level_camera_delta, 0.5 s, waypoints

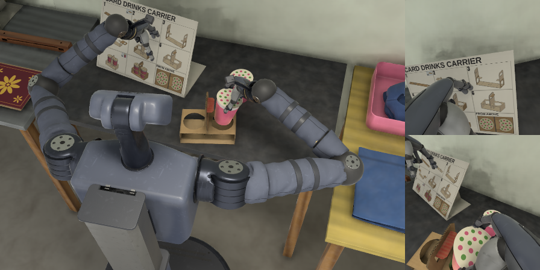R 32 1118 962, -50 86 4, 6 -1 100, 73, tips 15 3 124, 23 89 125, 6 92 125, -10 43 56, -22 42 51. L -223 1069 1181, 34 94 -2, -4 0 -100, 96, tips 15 12 123, 24 -106 124, 6 -106 125, -10 -40 66, -22 -39 60. Base. Camera 2104, -4 81 59, 100 4 0

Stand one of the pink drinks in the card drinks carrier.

R503518501503500504485t501523499i499490500m500487499r500500500l500500500 L500500500t500500500i500500500m500500500r500500499l500500500 B500500500
